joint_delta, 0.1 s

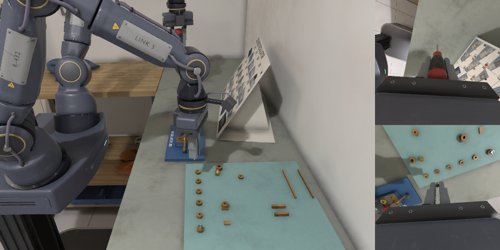R joints -23 33 -18 94 -13 57 30, 486 -165 954, 0 -1 -100, -27 -96 1, 8. L joints 13 11 1 82 -20 83 96, 429 385 1102, 1 0 -100, 96 28 1, 29. Torso joints 505. Base. Camera 498 -761 1350, -4 88 -47, 100 2 -4

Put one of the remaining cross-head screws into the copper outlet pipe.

R451532527487503508525492 L500500500500500500500472 B500500500
